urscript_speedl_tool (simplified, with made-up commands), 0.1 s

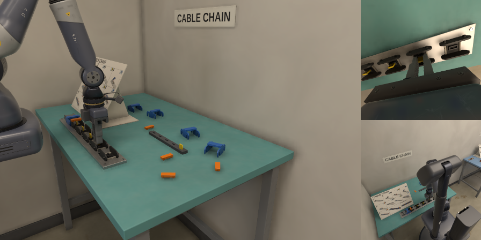R -286 370 845, 0 100 0, 59 0 -81, 15. Base. Camera 414, 0 33 94, 100 -1 0

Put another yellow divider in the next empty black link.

speedl(in_tool([0.002, 0.003, 0.015, 0.00, 0.00, 0.00]), a=5)
rq_move(255)
set_base([0.000, 0.000, 0.00])
